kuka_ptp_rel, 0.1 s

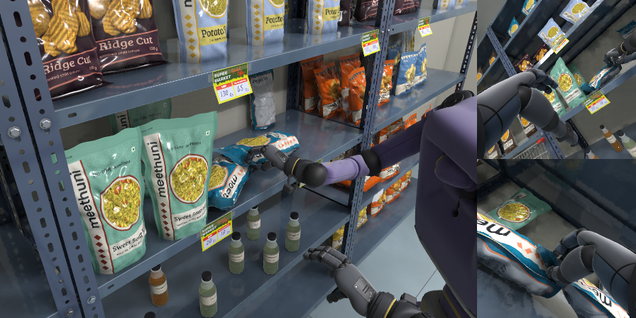R joints 50 20 -45 88 -51 -72 77, 694 -251 991, 75 -45 -49, 42 -26 87, 6, tips 17 27 106, 26 48 106, 7 48 106. L joints 24 48 -22 108 -65 14 119, 565 218 974, 63 -57 -53, -41 33 -85, 83, tips 17 11 104, 26 -92 107, 7 -92 107. Torso joints 297. Camera 732 795 1547, 0 -89 -46, -100 0 -1

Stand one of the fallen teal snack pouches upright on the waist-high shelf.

R: PTP_REL {A1 0.01, A2 0.00, A3 0.01, A4 -0.12, A5 -0.02, A6 0.08, A7 0.08}
R: GRIP(0.2)
R: SET_thumb({thumb_x 0.1, thumb_y 1.8, thumb_z -0.3})
R: SET_index({index_x 0.0, index_y -2.2, index_z -0.4})
R: SET_middle({middle_x 0.0, middle_y -2.2, middle_z -0.4})
